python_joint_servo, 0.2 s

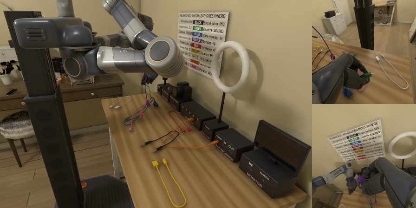R joints 38 101 -35 127 -97 87 -60, 342 9 496, 9 82 -57, 99 -11 0, 5, tips 16 32 124, 16 59 125, 6 45 62, -10 43 55, -22 42 51. L joints 37 90 -110 61 126 -110 -101, 407 274 154, -35 34 -87, 70 72 0, 0, tips 16 -36 125, 18 -58 126, 6 -45 62, -10 -42 56, -22 -42 51. Torso joints 576. Base. Camera 131 -900 567, 27 87 -43, 96 -29 0
right.servo_j([0.661, 1.771, -0.619, 2.218, -1.701, 1.519, -1.048])
right.gripper.move(0.005)
right.move_thumb(0.016, 0.032, 0.124)
right.move_index(0.016, 0.059, 0.125)
right.move_middle(0.006, 0.045, 0.062)
right.move_ring(-0.010, 0.043, 0.055)
right.move_little(-0.022, 0.042, 0.051)
left.servo_j([0.641, 1.566, -1.915, 1.065, 2.199, -1.924, -1.757])
left.gripper.move(0.000)
left.move_thumb(0.016, -0.036, 0.125)
left.move_index(0.018, -0.058, 0.126)
left.move_middle(0.006, -0.045, 0.062)
left.move_ring(-0.010, -0.042, 0.056)
left.move_little(-0.022, -0.042, 0.051)
torso.move(0.576)
base.move(0.000, 0.000, 0.000)

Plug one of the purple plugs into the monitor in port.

right.servo_j([0.714, 1.739, -0.594, 2.220, -1.693, 1.527, -1.079])
right.gripper.move(0.000)
right.move_thumb(0.021, 0.069, 0.107)
right.move_index(0.024, 0.021, 0.102)
right.move_middle(0.006, 0.045, 0.063)
right.move_ring(-0.011, 0.044, 0.055)
right.move_little(-0.021, 0.041, 0.051)
left.servo_j([0.670, 1.538, -1.913, 1.081, 2.173, -1.881, -1.774])
left.move_thumb(0.017, -0.057, 0.117)
left.move_index(0.020, -0.036, 0.115)
left.move_ring(-0.010, -0.043, 0.056)
left.move_little(-0.021, -0.042, 0.052)
base.move(0.000, 0.000, 0.001)
